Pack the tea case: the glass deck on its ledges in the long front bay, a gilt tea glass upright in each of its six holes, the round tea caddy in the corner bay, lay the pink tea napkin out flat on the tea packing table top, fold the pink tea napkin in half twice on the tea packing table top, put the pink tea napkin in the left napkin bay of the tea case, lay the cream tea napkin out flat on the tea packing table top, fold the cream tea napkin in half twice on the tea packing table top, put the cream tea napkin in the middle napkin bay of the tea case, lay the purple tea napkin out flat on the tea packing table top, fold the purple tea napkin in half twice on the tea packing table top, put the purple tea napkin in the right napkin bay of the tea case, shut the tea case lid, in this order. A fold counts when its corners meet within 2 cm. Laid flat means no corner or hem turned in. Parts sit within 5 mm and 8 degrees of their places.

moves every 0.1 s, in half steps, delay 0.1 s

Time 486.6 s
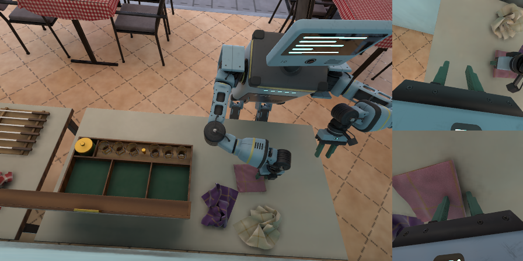C560 R601758330492600495600508505040e536704363 L658711341497589455400500505040e736672374

hold
R498500500500500500492
R496500500
R496498498500500500496
R496498498
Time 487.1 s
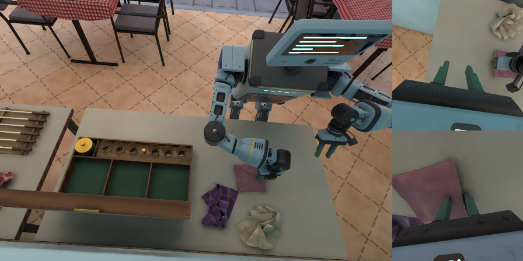C560 R601758330492600496600508505027e535705363 L658711341497589455400500505040e736672374

R496498498500500500495
R496500500
R494500501500500500493
R494500501
R496500500500500500496
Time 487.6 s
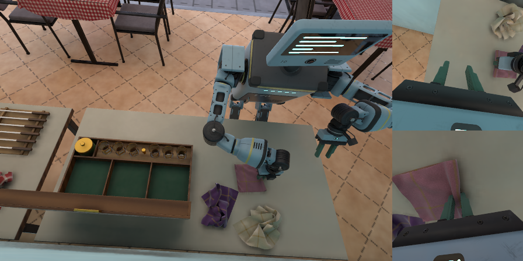C560 R600758329492600496600508505015e534704363 L658711341497589455400500505040e736672374

R496500500
R496500500500500500495
R496500500
R496500500
R496500500
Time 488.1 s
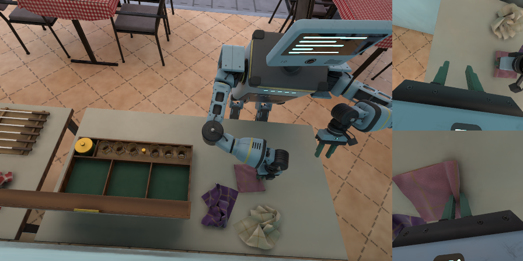C560 R599758330492600495600508505012e533704364 L658711341497589455400500505040e736672374

R496500500500500500494
R496500500
hold
R498500498
hold
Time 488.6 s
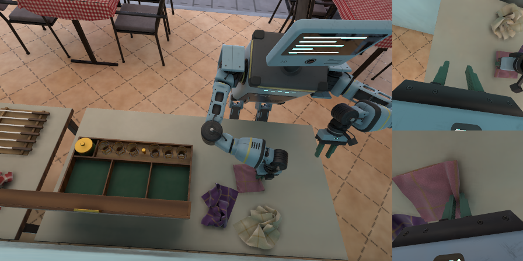C560 R598758330493600495600508506011e532704364 L658711341497589455400500505040e736672374

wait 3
R498498500
R496494500
R494484501500500498500
R490476501500500496500
R488472501502500496500
